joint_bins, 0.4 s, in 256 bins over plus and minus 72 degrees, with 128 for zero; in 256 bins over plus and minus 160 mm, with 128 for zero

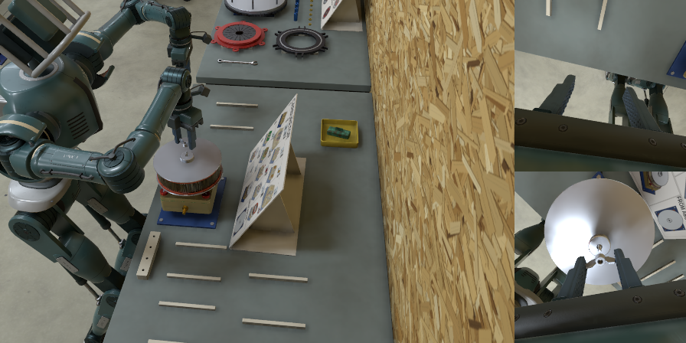R joints 98 18 -81 98 -80 100 -163, 412 -18 1064, 0 0 -100, 90 -44 0, 40. L joints 97 80 -78 126 103 -105 49, 330 332 1052, 0 0 -100, 3 -100 0, 70. Torso joints 391. Base. Camera 769 -1126 2019, -10 72 -68, 99 12 -1

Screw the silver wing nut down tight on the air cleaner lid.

128 128 128 128 128 128 128 71 128 128 128 128 128 128 128 163 128 128 128 128
